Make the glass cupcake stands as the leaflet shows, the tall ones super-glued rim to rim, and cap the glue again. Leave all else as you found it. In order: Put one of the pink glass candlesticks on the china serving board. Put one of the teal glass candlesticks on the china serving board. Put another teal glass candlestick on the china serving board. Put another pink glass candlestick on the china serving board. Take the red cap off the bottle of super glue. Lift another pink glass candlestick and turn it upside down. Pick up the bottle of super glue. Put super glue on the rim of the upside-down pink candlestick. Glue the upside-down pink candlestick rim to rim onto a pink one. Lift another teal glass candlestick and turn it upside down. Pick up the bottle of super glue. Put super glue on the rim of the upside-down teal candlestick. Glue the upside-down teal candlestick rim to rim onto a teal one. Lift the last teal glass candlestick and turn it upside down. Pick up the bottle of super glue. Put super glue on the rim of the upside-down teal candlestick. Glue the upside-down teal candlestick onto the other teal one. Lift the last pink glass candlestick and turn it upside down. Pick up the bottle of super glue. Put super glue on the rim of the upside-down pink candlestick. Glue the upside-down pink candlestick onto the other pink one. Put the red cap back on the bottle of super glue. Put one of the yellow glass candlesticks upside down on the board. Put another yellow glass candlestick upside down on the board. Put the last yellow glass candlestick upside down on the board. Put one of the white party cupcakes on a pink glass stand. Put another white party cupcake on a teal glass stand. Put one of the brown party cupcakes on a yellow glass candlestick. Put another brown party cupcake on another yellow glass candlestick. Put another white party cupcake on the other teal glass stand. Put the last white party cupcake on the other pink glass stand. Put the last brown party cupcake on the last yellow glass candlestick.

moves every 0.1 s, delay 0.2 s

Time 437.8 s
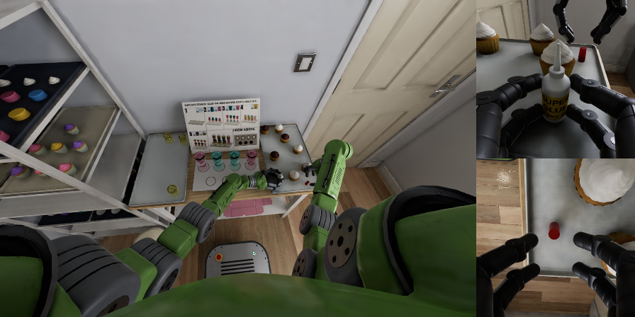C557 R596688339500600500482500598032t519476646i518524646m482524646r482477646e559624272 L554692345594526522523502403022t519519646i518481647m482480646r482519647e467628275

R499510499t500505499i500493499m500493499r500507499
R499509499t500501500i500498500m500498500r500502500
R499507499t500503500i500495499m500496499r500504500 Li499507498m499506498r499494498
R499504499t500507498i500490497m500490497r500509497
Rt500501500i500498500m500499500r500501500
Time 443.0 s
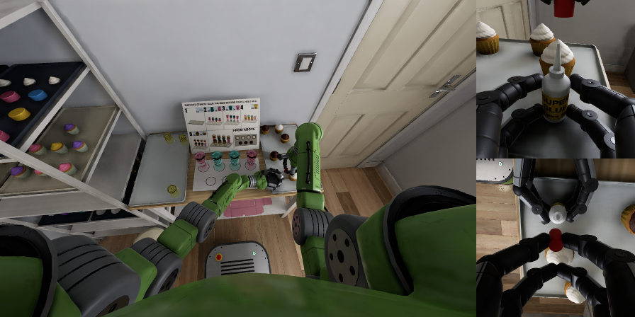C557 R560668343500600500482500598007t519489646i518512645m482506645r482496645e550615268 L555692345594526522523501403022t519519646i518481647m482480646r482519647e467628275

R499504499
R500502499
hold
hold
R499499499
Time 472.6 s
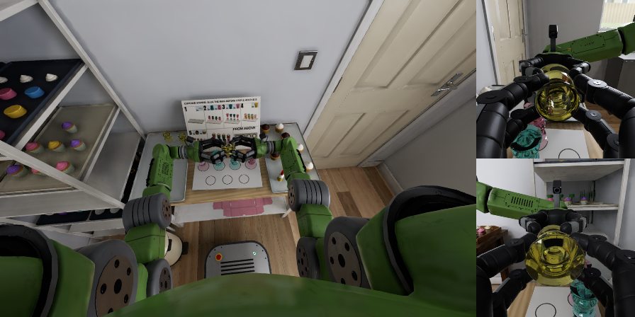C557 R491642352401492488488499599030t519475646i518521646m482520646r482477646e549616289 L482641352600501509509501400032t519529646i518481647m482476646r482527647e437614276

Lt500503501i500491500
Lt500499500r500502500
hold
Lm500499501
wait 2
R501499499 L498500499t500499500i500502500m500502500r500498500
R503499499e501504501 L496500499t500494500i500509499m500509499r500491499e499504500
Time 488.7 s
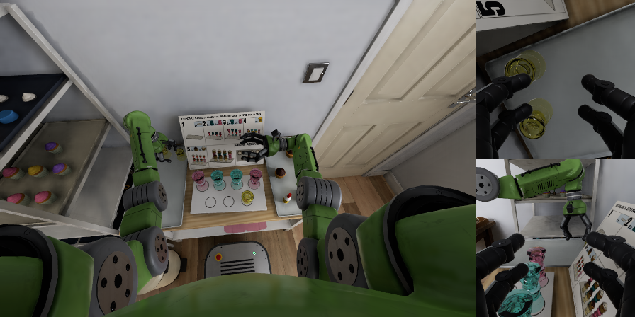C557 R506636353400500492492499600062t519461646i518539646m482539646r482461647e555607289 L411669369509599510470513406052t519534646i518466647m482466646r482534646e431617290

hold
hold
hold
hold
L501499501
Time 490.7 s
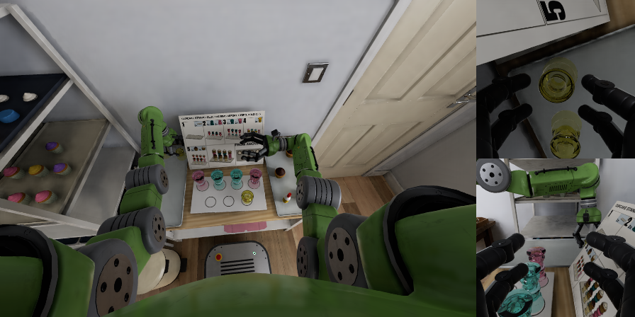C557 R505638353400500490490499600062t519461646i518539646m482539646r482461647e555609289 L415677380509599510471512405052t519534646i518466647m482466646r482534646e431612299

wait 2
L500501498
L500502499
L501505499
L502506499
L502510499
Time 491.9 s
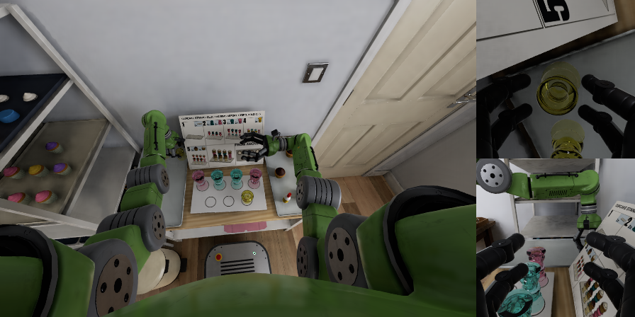C557 R505638353400500490490499600062t519461646i518539646m482539646r482461647e555609289 L416684381509599510471512405052t519534646i518466647m482466646r482534646e431612300

hold
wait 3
Lt500498500i500503500m500502500r500498500
Lt500495500i500505500m500505500r500496500
hold
Lt500495500i500505500m500505500r500496500
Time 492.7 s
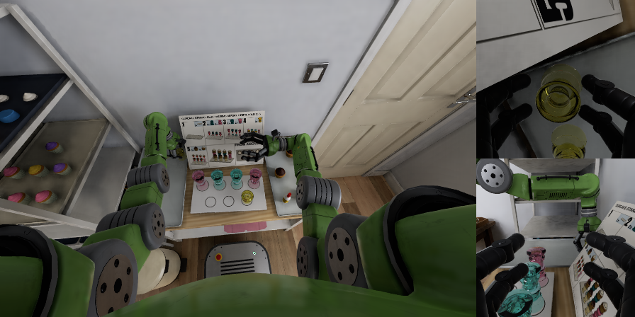C557 R505638353400500490490499600062t519461646i518539646m482539646r482461647e555609289 L417685381509599510471512405050t519533646i518467647m482467646r482533646e431613300

Lt500495500i500505500m500505500r500496500
Lt500495500i500505500m500505500r500496500
Lt500495500i500505500m500505500r500496500
Lt500495500i500505500m500505500r500496500
Lt500495500i500505500m500504500r500496500
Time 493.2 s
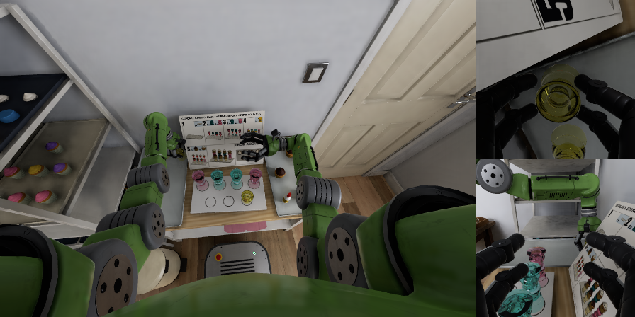C557 R505638353400500490490499600062t519461646i518539646m482539646r482461647e555609289 L417685381509599510471512405034t519525646i518475647m482475646r482527646e431613300

Lt500495500i500505500m500504500r500496500
L500499499t500501500i500505500m500504500r500496500
Li500505500m500504500r500496500
Li500505500m500505500r500496500
Li500500499m500505500r500501500
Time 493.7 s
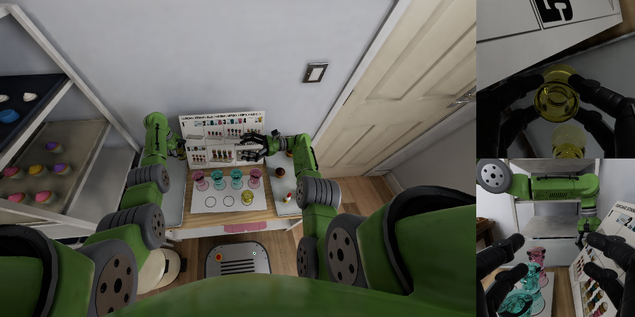C557 R505638353400500490490499600062t519461646i518539646m482539646r482461647e555609289 L417685381509599510471512405024t519522647i518482647m482481646r482522647e431612300

Li500500499m500502500
Lt500494499i500509497m500507498r500492498
Lt500489496i500516494m500513494r500484495
Lt500486495i500521491m500519491r500478492
Li500518492m500517492
Lt499492497i500514494m500514494r500484494
Lt499494498i500512496m500510496r500487496
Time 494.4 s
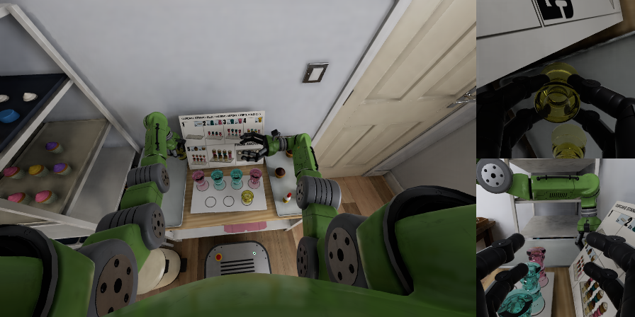C557 R505638353400500490490499600062t519461646i518539646m482539646r482461647e555609289 L417686381509599510471512405016t519518645i518486645m482486645r482520646e431612300

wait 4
L500498498
L500496498
L500492498
L499488498
L498485495
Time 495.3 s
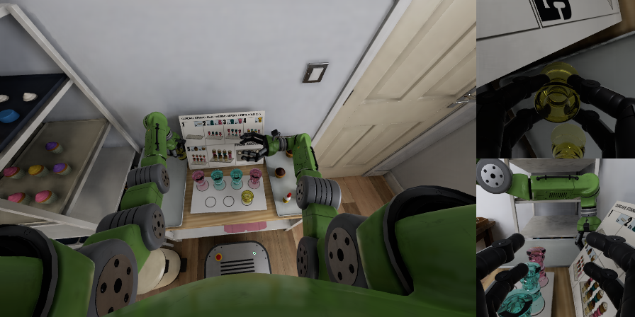C557 R505638353400500490490499600062t519461646i518539646m482539646r482461647e555609289 L417684381509599510471512405017t519519645i518486646m482486646r482520646e432613300

L498482491t500493497i500513494m500511495r500487495
L499481486t500491497i500515494m500513495r500485495
L499480481t500490496i500517492m500515493r500483493
L499479477t499489496i500518492m500516493r500481493
L499477475499500499500
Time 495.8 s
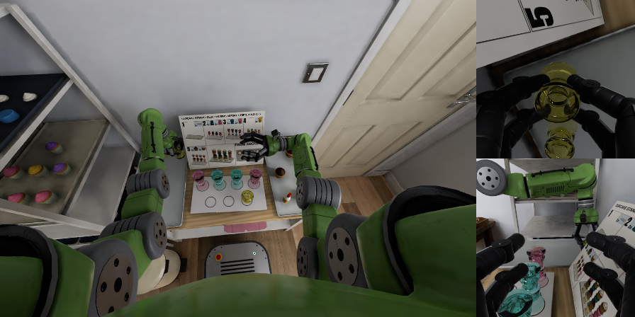C557 R505638353400500490490499600062t519461646i518539646m482539646r482461647e555609289 L416676376509599511471513405016t519518645i518486645m482486645r482520646e432615294

L501477475497498496500
L503477476496496493500
L506477479495494490500
L508477480494492487500
L509476481493490485500
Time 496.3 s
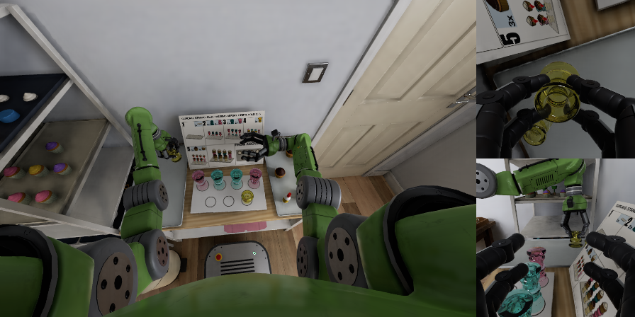C557 R505638353400500490490499600062t519461646i518539646m482539646r482461647e555609289 L417664364517598508477511403016t519518645i518486646m482486645r482519646e432615287

L510476482492490483500
L513477483492490483500
L516479485493491482500
L521483487495493481500e495488495
L525485489497495481500
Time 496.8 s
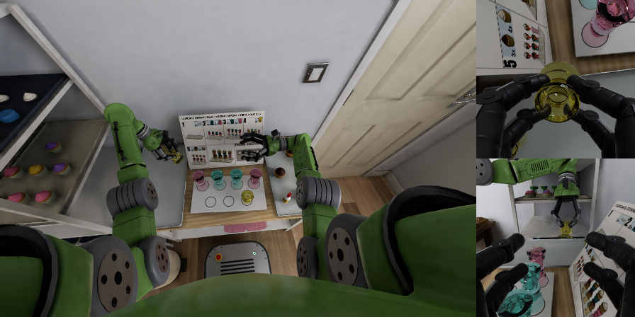C557 R505638353400500490490499600062t519461646i518539646m482539646r482461647e555609289 L424652355543590502497503400016t519518645i518486646m482486645r482519646e428605283

L530487492499497480500
L534489495500497479500
L536490497500497479500
L536491497501497479500
L535491497501498479500
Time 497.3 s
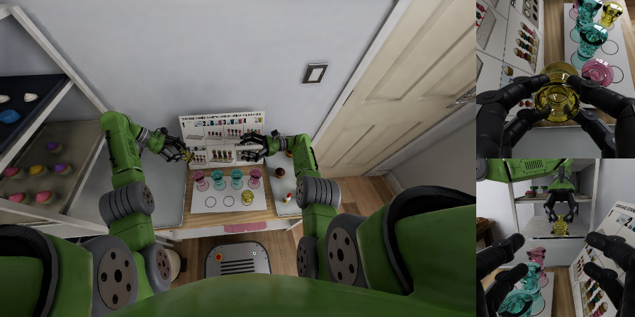C557 R505638353400500490490499600062t519461646i518539646m482539646r482461647e555609289 L443645352574567505505502400016t519518645i518486646m482486645r482519646e429604279

L535493496501498479500
L535494497501498480500
L535495498501499481500
L534496499501499481500e508515497
L534497500501499482500
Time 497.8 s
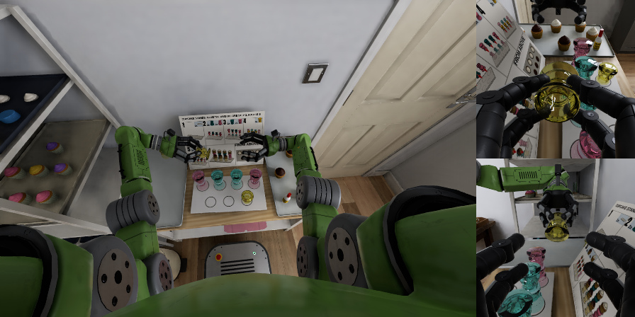C557 R505638353400500490490499600062t519461646i518539646m482539646r482461647e555609289 L459642351591541508509501400016t519518645i518486646m482487645r482519646e433608275

L534498500502500483500
L534497500502500483500
L532499499501500484500
L527499499501500486500
L519499499501500490500
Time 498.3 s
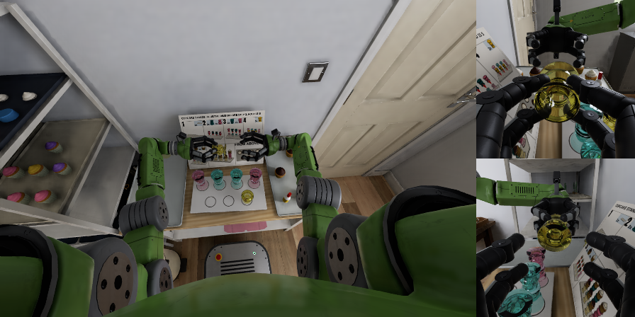C557 R505637353400500490490499600062t519461646i518539646m482539646r482461647e555608289 L478638352599511509509501400016t519518645i518486646m482487645r482519646e438614274

L512499499501500494500
hold
L502499498
L500499498
hold
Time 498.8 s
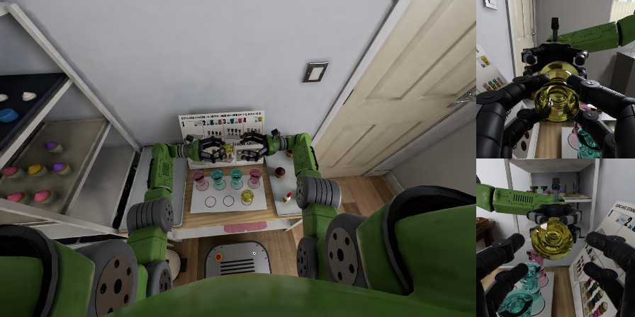C557 R505637353400500490490499600062t519461646i518539646m482539646r482461647e555609289 L483638352600501509509501400016t519518645i518486646m482487645r482519646e439616274

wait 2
R498500498500501500500t500498500i500502500m500502500r500498500
R496500497
R493500495500503499500e496508489 Le500499501
R490500494500504499500
R487500493500505500500
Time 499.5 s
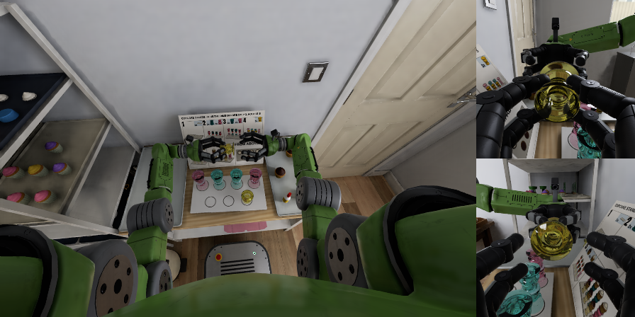C557 R504637352400500492492499600065t519459646i518541646m482540646r482460647e554610286 L483638352600501509509501400016t519518645i518486646m482487645r482519646e440616274

R486500494500505500500 L500499499
R486501496
R486500498500502500500
R487499499
R489500499
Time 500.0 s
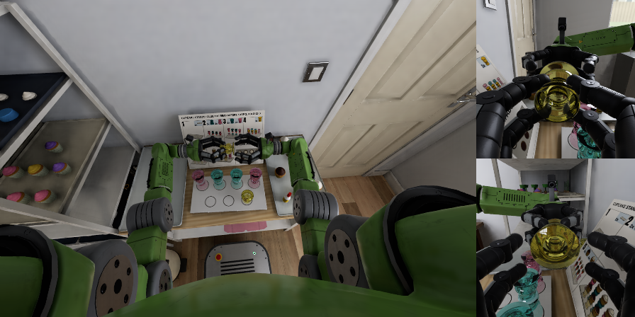C557 R497638351400501499499499600066t519459646i518541646m482541646r482459647e551612280 L483638352600501509509501400016t519518645i518486646m482487645r482519646e440616274

R493500499
R495499498
hold
hold
hold
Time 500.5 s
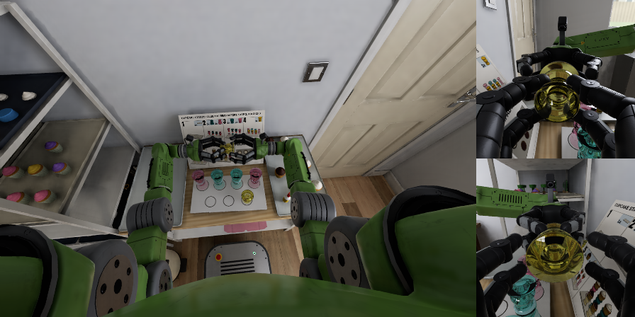C557 R492638350400501499499499600066t519459646i518541646m482541646r482459647e550612279 L483638352600501509509501400016t519518645i518486646m482487645r482519646e440616274

Rt500505500i500495500m500495500r500505500
hold
Rt500505500i500495500m500495500r500505500
Rt500505500i500495500m500495500r500505500
Rt500505500i500495500m500495500r500505500
Rt500505500i500495500m500495500r500505500
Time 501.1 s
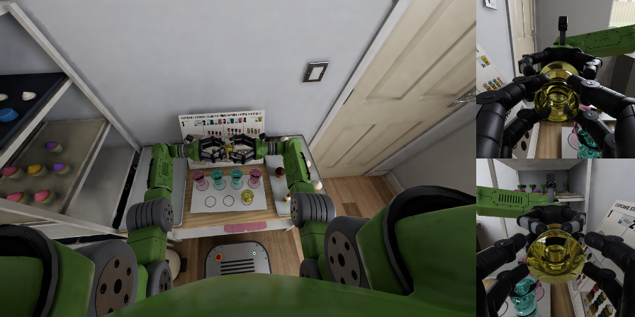C557 R492638351400501500500499600056t519464646i518536646m482536646r482464647e550612279 L483638352600501509509501400016t519518645i518486646m482487645r482519646e440616274

Rt500505500i500495500m500495500r500505500
Rt500505500i500495500m500495500r500505500
Rt500505500i500495500m500495500r500505500
Rt500505500i500495500m500495500r500505500
Rt500499500i500495500m500495500r500505500
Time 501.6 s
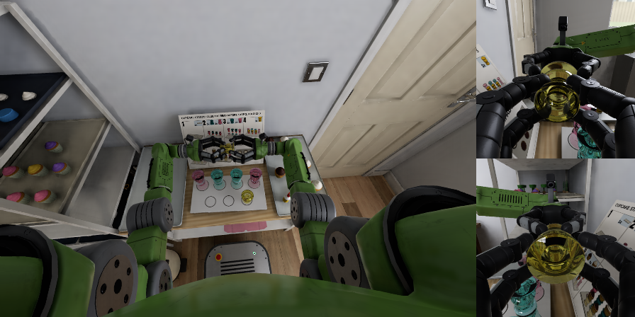C557 R492638351400501500500499600040t519472646i518529646m482528646r482471647e550612279 L483638352600501509509501400016t519518645i518486646m482487645r482519646e440616274

Rt500499500i500495500m500496500r500505500
Ri500499500m500495500r500505500
Ri500501500m500495500r500505500
Rm500501500r500506500
Rt500505499i500492498m500494498r500507498
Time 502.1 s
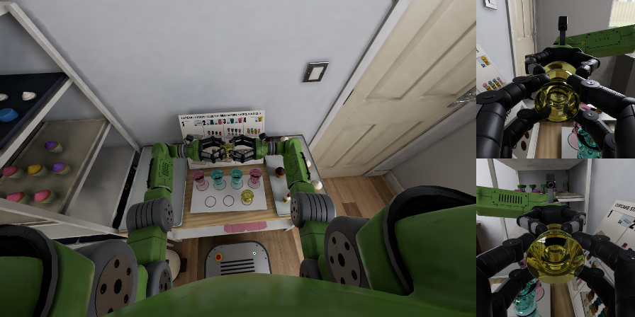C557 R492638351400501500500499600038t519472647i518526647m482523647r482478647e550612279 L483638352600501509509501400016t519518645i518486646m482487645r482519646e440616274

Rt500510498i500485496m500487496r500513495
Rt500509498i500486496m500487496
Rt500508497i500486496m500487496r500513495
hold
Rt500508498
Rt500509497i500485495m500486495r500514495
Ri500484495m500485495r500515495
Rt499511497i500482494m500483494r500517494
Ri500481494m500483494r500518494
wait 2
Lt500492497i500514494m500512494r500485494
Lt500503500i500500499m500499499r500498499
Lt500514501i500484501m500483501r500512501
